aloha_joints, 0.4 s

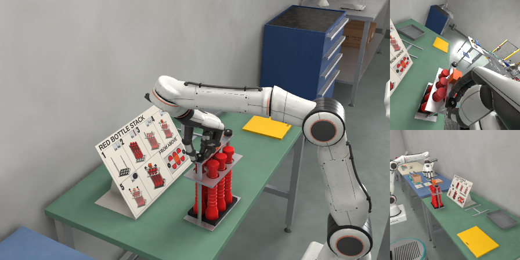R joints -17 13 79 -84 138 66, 548 19 295, -1 0 -100, -28 -96 0, 24, tips 21 42 176, 34 89 178, 9 87 178, -14 61 79, -31 59 72. Torso joints 455. Base. Camera -76 1024 1052, 47 -73 -49, -84 -54 0
[-0.290, 0.221, 1.383, -1.465, 2.403, 1.153, 0.18, 0.021, 0.042, 0.176, 0.034, 0.089, 0.178, 0.009, 0.087, 0.178, -0.014, 0.061, 0.079, -0.031, 0.059, 0.072, 0.455, 0.000, 0.000, 0.000]

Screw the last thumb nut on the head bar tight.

[-0.314, 0.013, 1.619, -1.248, 1.891, 1.044, 0.29, 0.022, 0.033, 0.176, 0.034, 0.097, 0.178, 0.009, 0.099, 0.178, -0.014, 0.061, 0.084, -0.031, 0.057, 0.077, 0.455, 0.000, 0.000, 0.000]
